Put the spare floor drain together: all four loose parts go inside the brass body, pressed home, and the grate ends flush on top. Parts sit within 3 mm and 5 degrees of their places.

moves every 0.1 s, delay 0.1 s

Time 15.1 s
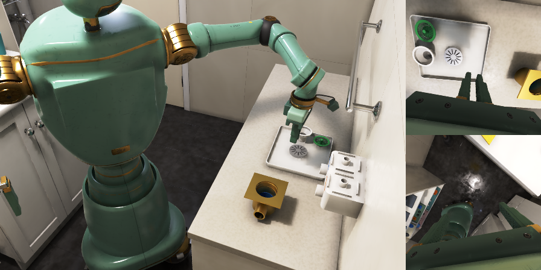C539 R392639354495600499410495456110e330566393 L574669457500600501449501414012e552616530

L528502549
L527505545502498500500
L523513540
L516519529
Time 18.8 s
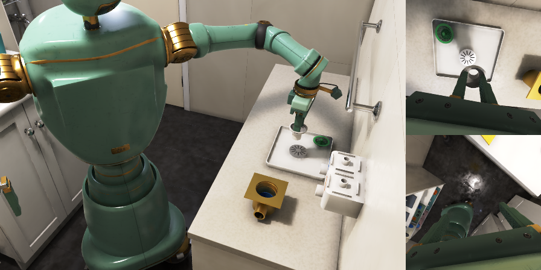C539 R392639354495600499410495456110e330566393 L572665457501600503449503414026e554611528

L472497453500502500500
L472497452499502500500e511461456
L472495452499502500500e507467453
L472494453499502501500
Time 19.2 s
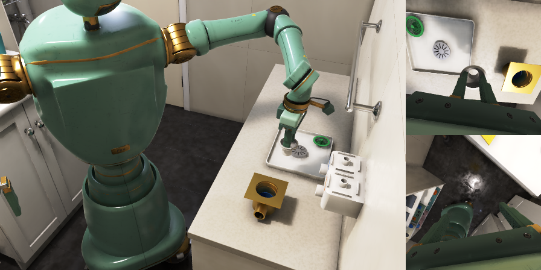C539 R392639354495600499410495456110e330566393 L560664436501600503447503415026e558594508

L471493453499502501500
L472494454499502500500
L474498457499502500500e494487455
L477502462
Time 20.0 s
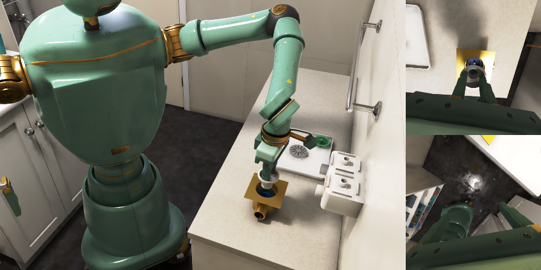C539 R392639354495600499410495456110e330566393 L543666409501600503445503417026e554584477

hold
hold
L501503500
L502509500
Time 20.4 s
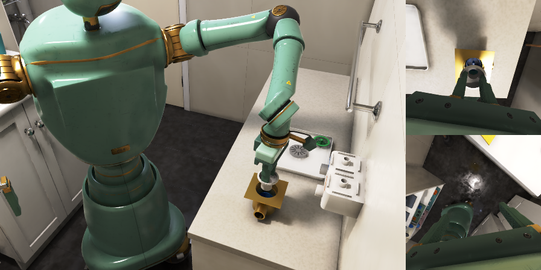C539 R392639354495600499410495456110e330566393 L543667409501600503444503417026e554585477

L502515500
L501519500
L500518500
L500515500
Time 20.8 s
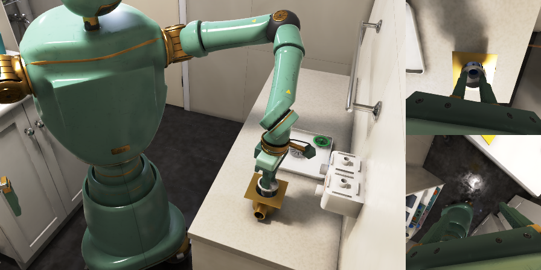C539 R392639354495600499410495456110e330566393 L544673409501600503444503417026e555587475

L500511500
L500508501
hold
hold
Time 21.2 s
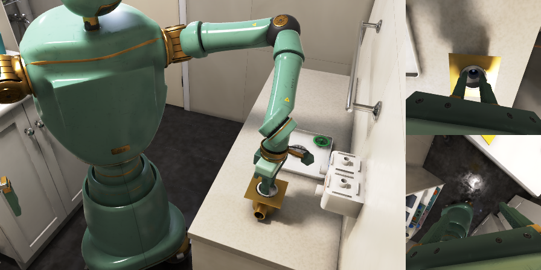C539 R392639354495600499410495456110e330566393 L544678409501600503444503417026e555589474

hold
L500501500
L499502500
L499503501e502505503
L500504501e502506502
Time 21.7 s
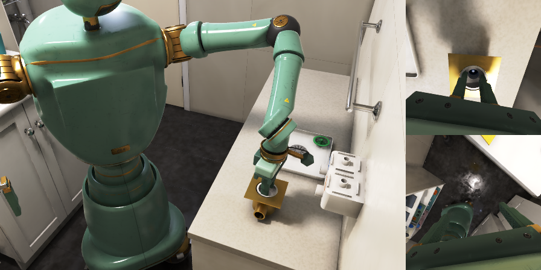C539 R392639354495600499410495456110e330566393 L544678409501600503444502417026e555590474

L500506501
L499506500
L499507500
L500507501e499500497
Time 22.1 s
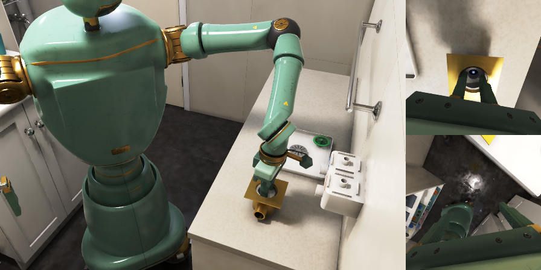C539 R392639354495600499410495456110e330566393 L543681409501600503444503417026e555592473

L500506500e498496496
L500505500e498496496
L500503500e499498499
L501501501
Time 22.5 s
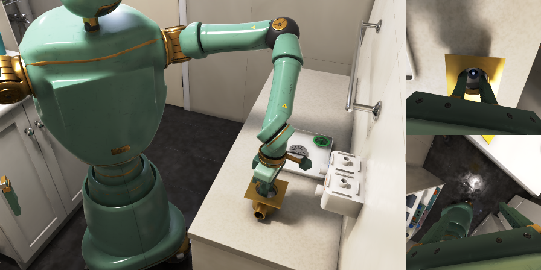C539 R392639354495600499410495456110e330567393 L543682409501600503444503417026e554590472

hold
hold
hold
hold
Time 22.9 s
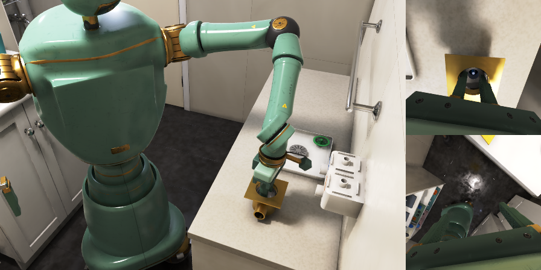C539 R392639354495600499410495456110e330566393 L543682409501600503444503417026e554590472

L500501501499500500490
L500501501500500500490
L501501501500500501490
L500499500
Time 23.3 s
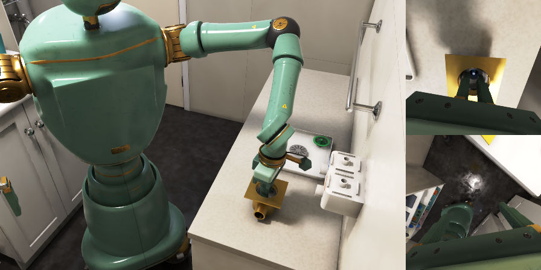C539 R392639354495600499410495456110e330566393 L544683409501600503444503417014e554590472

L499497500
L500489500
L501480501
L503471505
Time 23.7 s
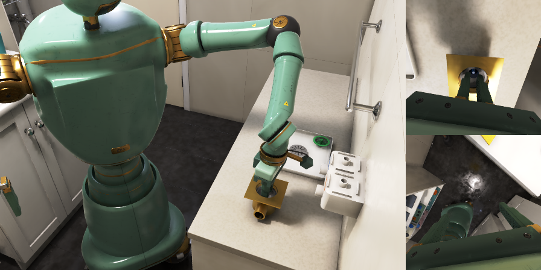C539 R392639354495600499410495456110e330566393 L544680409500600502444502417014e554589473

L508468512500499499500
L518478523499499498500
L528493534499499498500e509507542
L534502540499499498500e509515547
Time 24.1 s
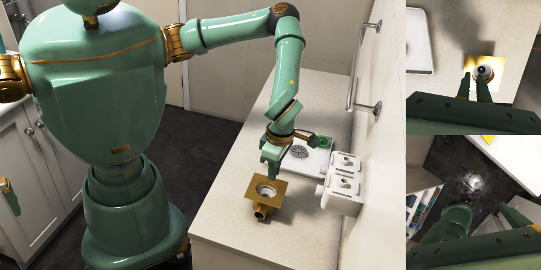C539 R392639354495600499410495456110e330566393 L551669418502600501445502417014e557586487

L536504541500498497500e506518547
L534504541500498497500
L533505541499499497500
L534504539499499497500
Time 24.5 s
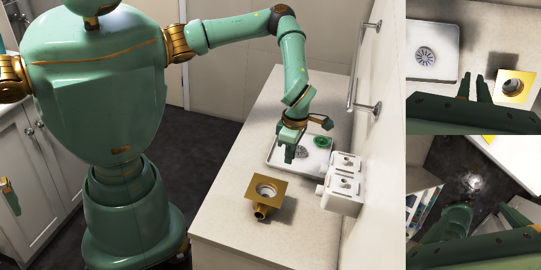C539 R392639354495600499410495456110e330566393 L566671435506600499447502415014e558595508

L535504539500498497500
L535504539500498497500
L535503539499498497500
L536503540499498497500
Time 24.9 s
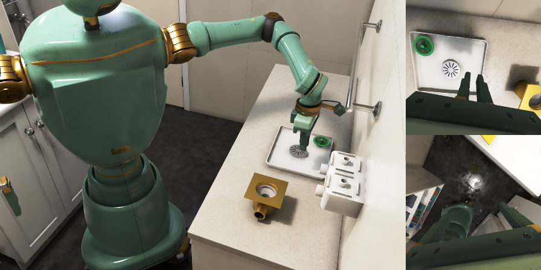C539 R392639354495600499410495456110e330566393 L582673451509600497449502414014e555609524

L536504541500498497500e487529524
L536503542500498496500
L535504542
L531511536
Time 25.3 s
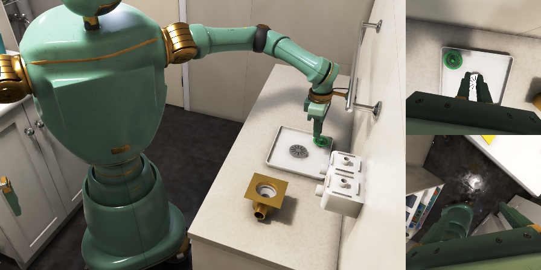C539 R392639354495600499410495456110e330566393 L597674469513599496451503413014e549621534

L526519528501499500500
L516522516502499502500
L507519507502499503500
L502511502502499502500
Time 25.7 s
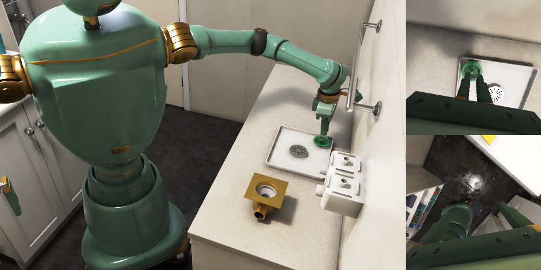C539 R392639354495600499410495456110e330566393 L604682476510599497451503413014e549623534

hold
L500499501
hold
L500500500
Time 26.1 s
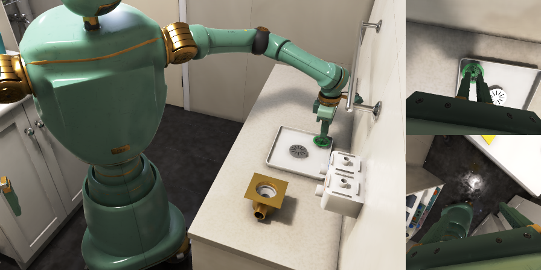C539 R392639354495600499410495456110e330566393 L604684477509600499452503412014e550621532

L499504500501501502500
L498508501502501505500
L498510501502500506500
L498511501502500505500
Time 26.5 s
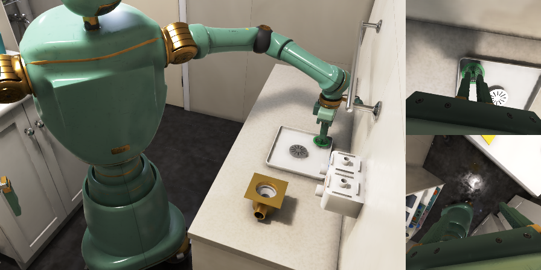C539 R392639354495600499410495456110e330566393 L604687477503600501451502413014e552617529

L499511501501500503500
L500510501
L500506500
L500502500
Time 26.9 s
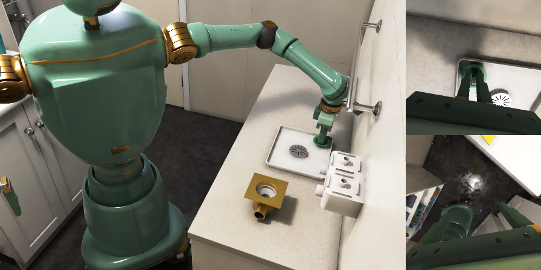C539 R392639354495600499410495456110e330566393 L604691477500600502451502413014e554613527

hold
L499500500500500500486
hold
hold
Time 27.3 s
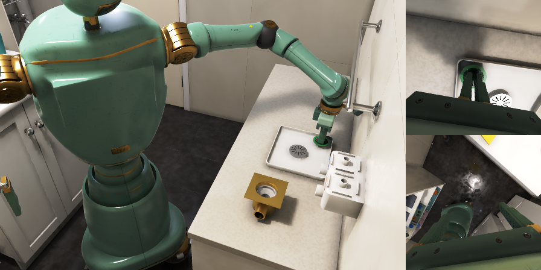C539 R392639354495600499410495456110e330566393 L603692477500600502451502413008e554613526

hold
L500498500
L500493500499500499500
L499486499499500497500
L497478498498500494500
L494473495497500492500
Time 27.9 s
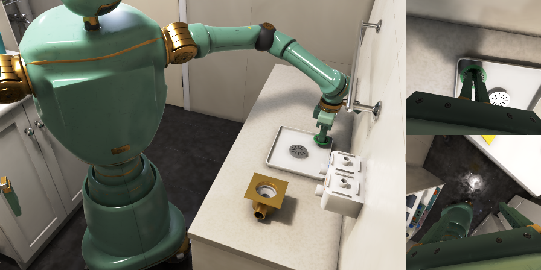C539 R392639354495600499410495456110e330566393 L603688476502600501451502413008e552617529

L489470488
L485471483500500498500
L486477484
L489484488
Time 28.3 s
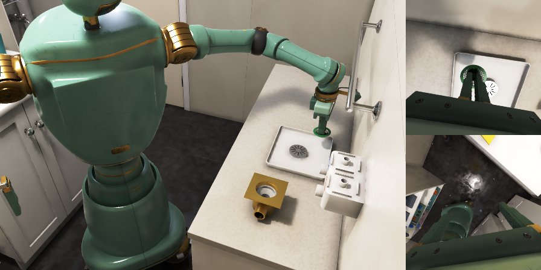C539 R392639354495600499410495456110e330566393 L598675471511599498451504413008e550620533

L494492494
hold
hold
L493499493
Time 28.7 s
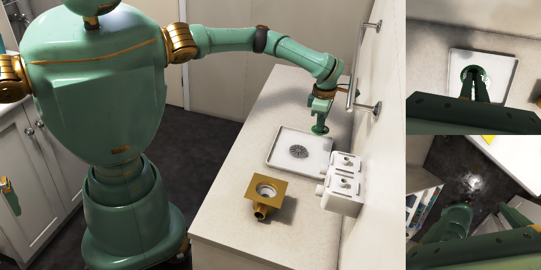C539 R392639354495600499410495456110e330566393 L596672468510599498451503413008e550619532

L485498485500500501500
L478497476500501502500
L472497469500502502500
L469496465501502502500
